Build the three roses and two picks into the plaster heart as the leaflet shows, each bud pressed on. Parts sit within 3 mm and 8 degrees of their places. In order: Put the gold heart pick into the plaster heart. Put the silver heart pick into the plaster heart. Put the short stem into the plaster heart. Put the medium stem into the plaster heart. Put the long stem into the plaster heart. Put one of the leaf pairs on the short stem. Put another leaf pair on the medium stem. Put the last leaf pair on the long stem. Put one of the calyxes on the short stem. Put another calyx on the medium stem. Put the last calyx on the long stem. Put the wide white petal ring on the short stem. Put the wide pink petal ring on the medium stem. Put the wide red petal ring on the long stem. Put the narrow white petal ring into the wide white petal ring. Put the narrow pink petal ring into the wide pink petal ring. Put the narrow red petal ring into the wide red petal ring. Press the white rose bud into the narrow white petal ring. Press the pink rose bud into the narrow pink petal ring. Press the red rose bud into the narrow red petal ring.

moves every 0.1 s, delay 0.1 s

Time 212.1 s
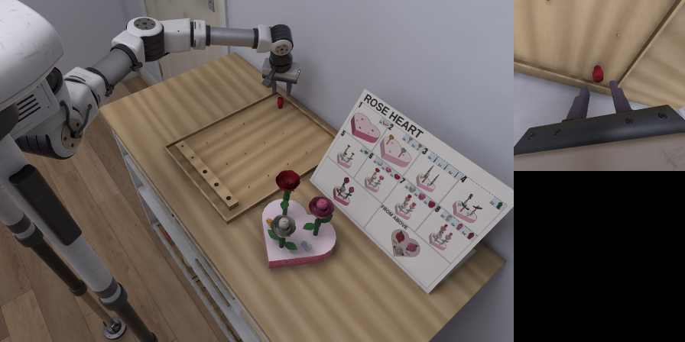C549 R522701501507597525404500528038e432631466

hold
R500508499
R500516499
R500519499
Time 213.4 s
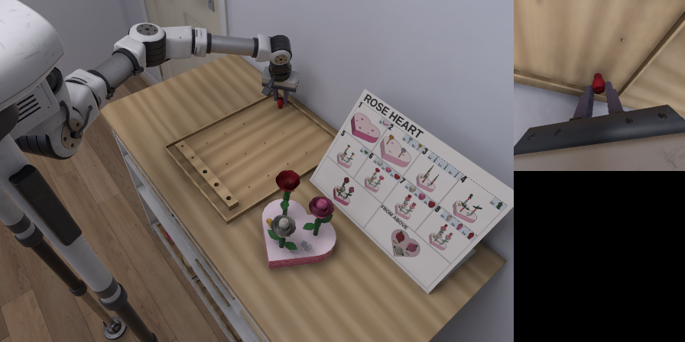C549 R522709501507597525404500528021e432635466

hold
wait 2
R500491500
R500481498
R500471487
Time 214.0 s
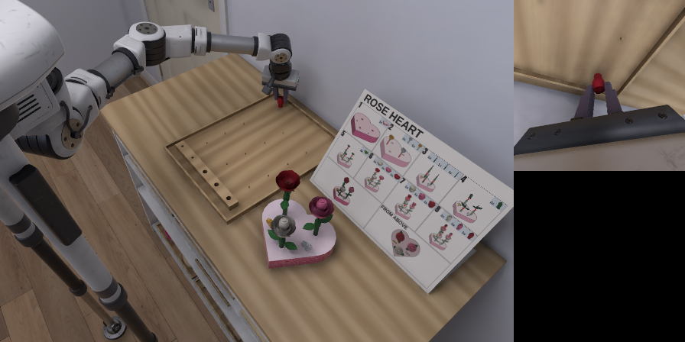C549 R522706501507596525404500528020e432635466

R501467474e493484503
R500468463
R500472457
R499476453
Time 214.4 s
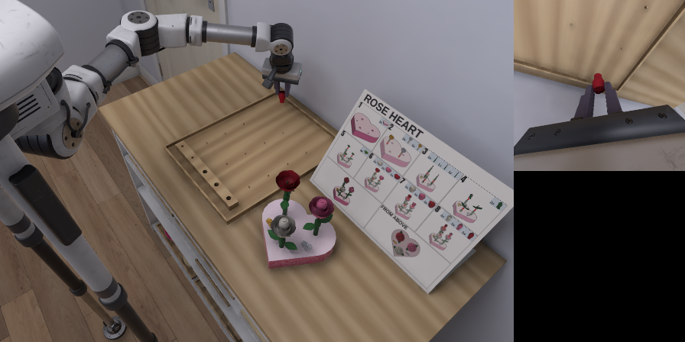C549 R522693489507596526404500528020e429628467

R499477451
R499478451
R499479451
R498480450
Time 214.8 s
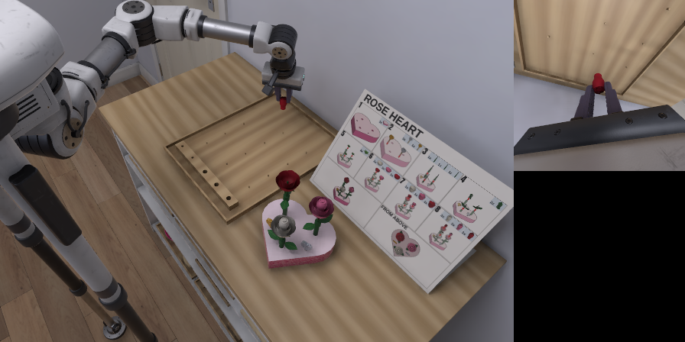C549 R522683469507596526404500528020e428621466

R497481449
R498481449
R499481448e514491493
R498481448
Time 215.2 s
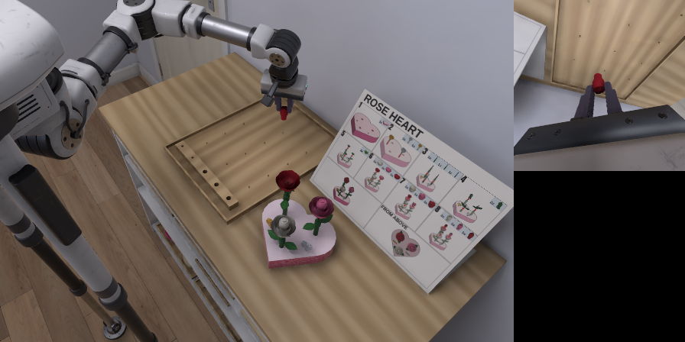C549 R521675447507596526404500528020e432615464

R497481448
R497482448
R498483449
R498484450
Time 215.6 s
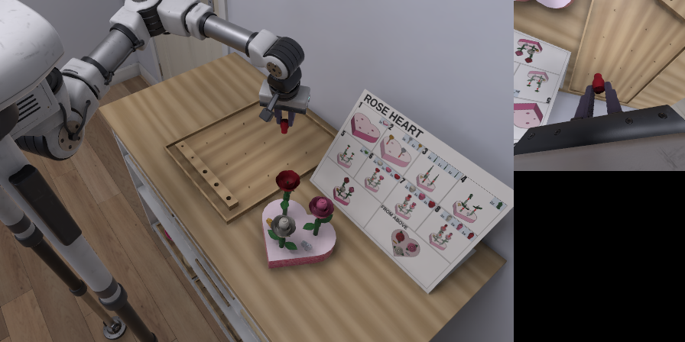C549 R520667425507596526404500528020e439610460

R498486449
R498486448
R499486448
R500488450
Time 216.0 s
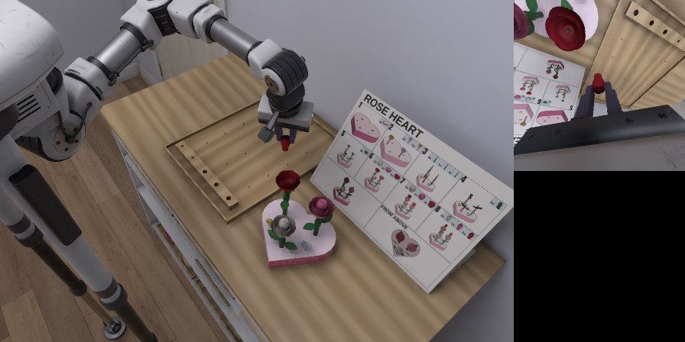C549 R520661403507596525404500528020e450605453

R501492454
R501499466
R501504479
R500505491
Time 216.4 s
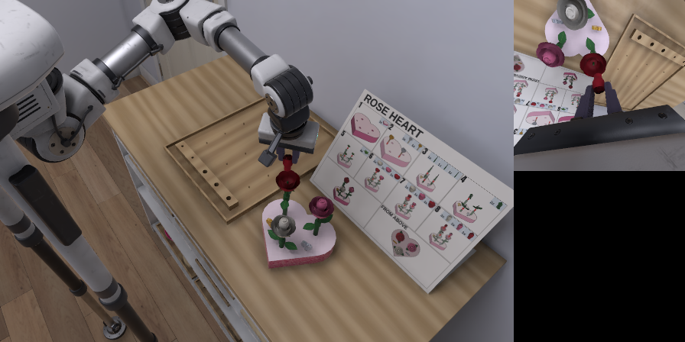C549 R520658386507596526404500528020e460602443

hold
hold
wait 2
R501502499
R501505499e502506500
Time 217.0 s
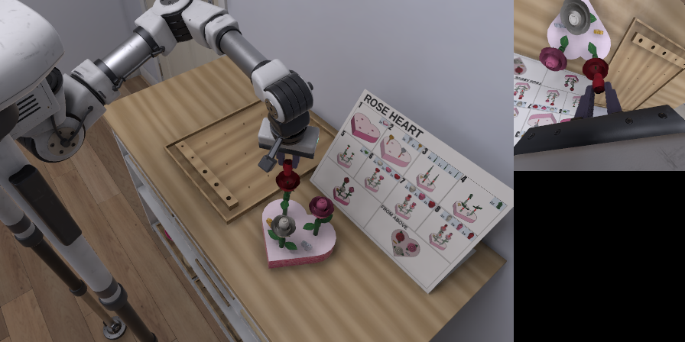C549 R520659385507597525404500528020e461603442

R501506499
R501506499
R501505499
R501506499
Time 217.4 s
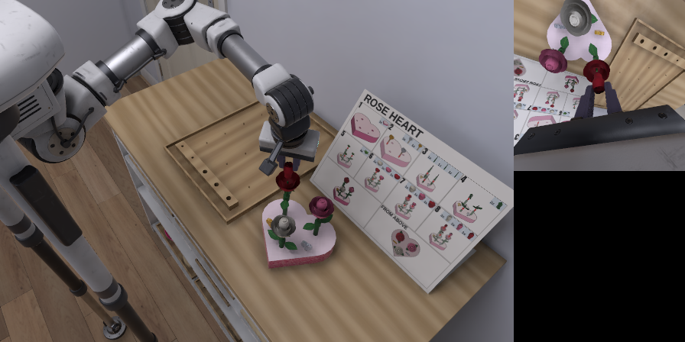C549 R520662384507597525404500528020e462605442

R501506500
R501506500
R500506500
R500506499
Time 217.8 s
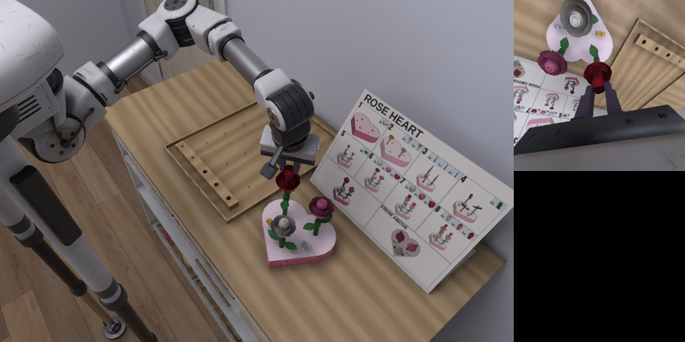C549 R521664384507597525404500528020e463606442

R500506500
R501506500
R500506500
R500506499
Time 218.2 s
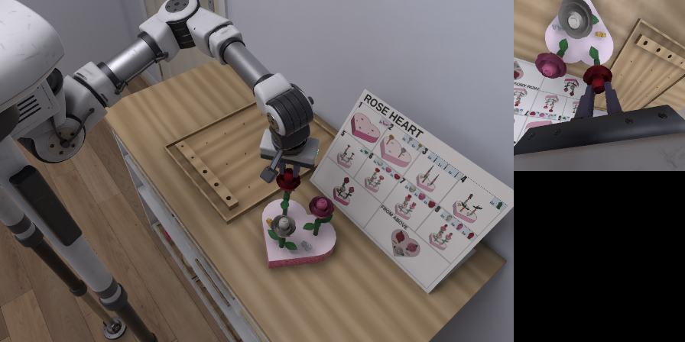C549 R521666384507597525404500528020e463607442

R500507500
R501509500
R501510500
R500508500
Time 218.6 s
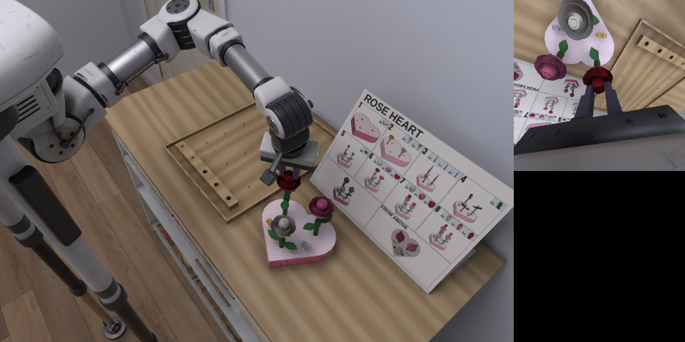C549 R521668384507596525404500528020e463608442

R500500501
hold
hold
hold
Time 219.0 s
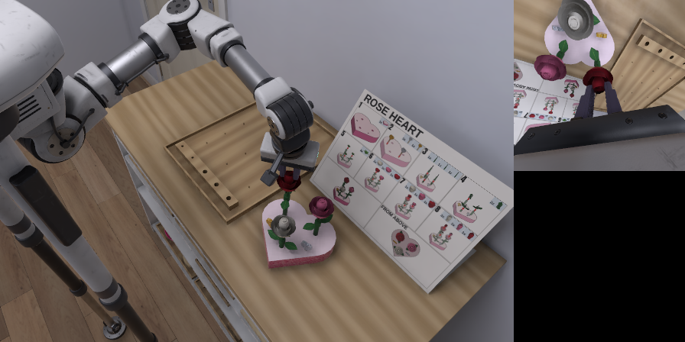C549 R521668384507597525404500528020e463608442

hold
hold
R500500500500500500514
R499500500500500500511
hold
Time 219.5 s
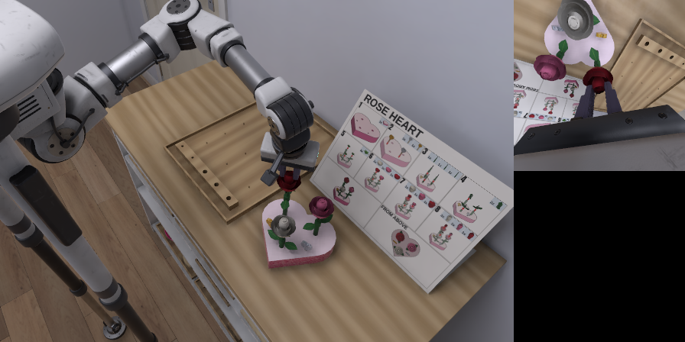C549 R521668384507597525404500528020e463608442

R500500500
hold
hold
R500497500
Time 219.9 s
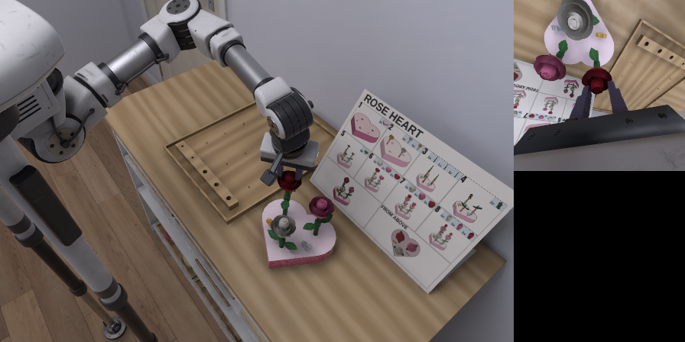C549 R521668384507597525404500528031e463608442

R500488500
R496478500
R486469500
R475464500500500500529
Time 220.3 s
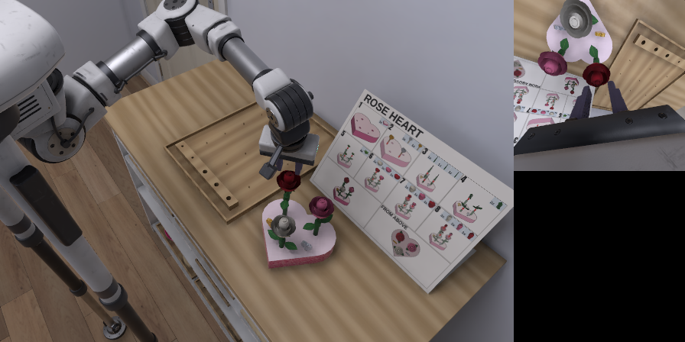C549 R520662384507597525404500528031e462605442

R468463501
R464465501
R463470501
R467477500
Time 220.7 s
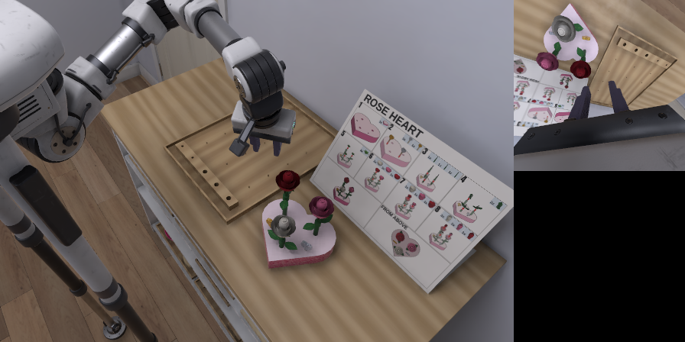C549 R506646384508596525404501528041e455597445

R475488499
R484497498
R492501499
hold
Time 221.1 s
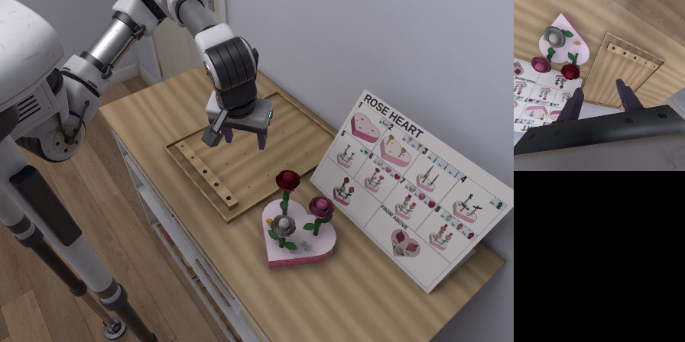C549 R497642384508596525404500528060e449593448

hold
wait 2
R500499500
R500498500
hold
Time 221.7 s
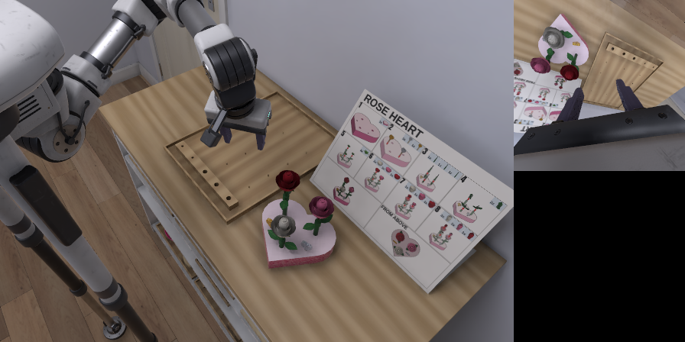C549 R496642383507597525404500528060e449593448

hold
hold
hold
hold
